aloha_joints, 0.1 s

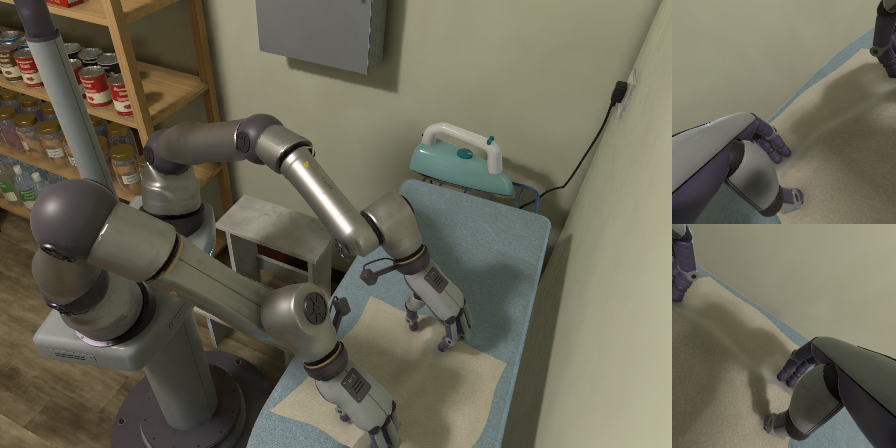R joints 8 25 118 -99 28 101, 564 -355 896, -1 -2 -100, 89 -45 0, 48, tips 17 16 138, 25 81 138, 5 81 138, -14 81 134. L joints -36 68 53 -35 37 26, 667 -156 896, 2 2 -100, -89 46 -1, 46, tips 17 -18 137, 25 -81 138, 6 -81 138, -15 -82 134. Camera 564 -734 1670, -10 74 -67, 99 15 2
[-0.626, 1.191, 0.924, -0.611, 0.647, 0.459, 0.44, 0.017, -0.018, 0.137, 0.025, -0.081, 0.138, 0.006, -0.081, 0.138, -0.015, -0.082, 0.134, 0.135, 0.429, 2.056, -1.721, 0.489, 1.768, 0.46, 0.017, 0.016, 0.138, 0.025, 0.081, 0.138, 0.005, 0.081, 0.138, -0.014, 0.081, 0.134]

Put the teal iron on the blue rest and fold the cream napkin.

[-0.622, 1.196, 0.937, -0.629, 0.625, 0.477, 0.30, 0.018, -0.026, 0.137, 0.025, -0.081, 0.138, 0.005, -0.081, 0.138, -0.015, -0.081, 0.133, 0.144, 0.437, 2.061, -1.770, 0.489, 1.811, 0.31, 0.018, 0.023, 0.137, 0.025, 0.080, 0.138, 0.005, 0.081, 0.138, -0.015, 0.081, 0.134]
